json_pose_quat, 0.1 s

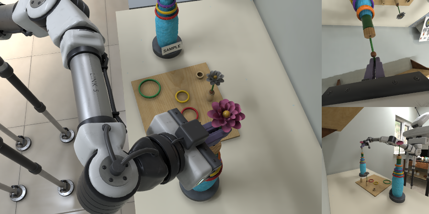R 799 -414 390, 80 39 -46, -44 90 0, 4. Camera 682 -585 817, 4 47 -88, 99 -14 -3
{"arm": {"position": [0.799, -0.414, 0.390], "rotation": [0.508, -0.191, 0.831, 0.118], "gripper": 0.004}}

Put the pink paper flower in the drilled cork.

{"arm": {"position": [0.799, -0.414, 0.386], "gripper": 0.006}}
